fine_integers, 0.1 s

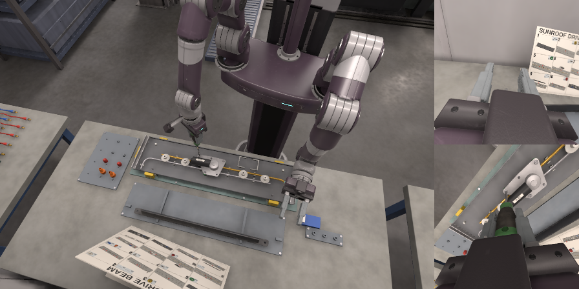R 364 -200 218, -1 0 -100, 38 93 0, 31. L 505 214 220, 100 6 -7, 6 -100 0, 45. Base. Camera 768 104 1015, -44 -24 -87, -43 90 -2
36376,-20035,21759,-6038,-30747,-23,3136,50534,21399,21957,-22714,-635,-21121,4487,0,0,0

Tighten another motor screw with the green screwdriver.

36418,-19972,21396,-10320,-29587,-24,17,50574,21394,21927,-22718,-638,-21119,4487,8,19,-5
